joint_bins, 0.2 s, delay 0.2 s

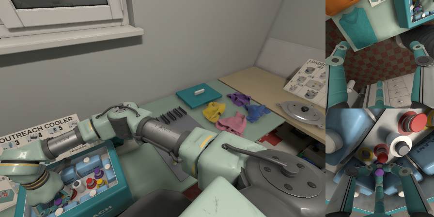R joints 76 -6 -93 77 -129 97 49, 436 145 155, -7 8 -99, -99 -10 6, 16, tips 0 -17 146, 13 7 146, -14 7 146. L joints -14 133 16 85 -85 112 -119, 412 466 541, 0 0 -100, 0 -100 0, 142, tips 0 82 147, 71 -41 147, -71 -41 147. Torso joints 486. Base. Head -38 41. Camera 92 -48 730, 59 -47 -66, -62 -79 0

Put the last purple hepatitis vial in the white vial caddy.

128 128 128 128 128 128 128 43 128 126 128 129 128 128 127 128 128 128 128 128 128 128 128 128 255 128 128 128 128 128 128 128 128 128 128 128 128 128 128 128
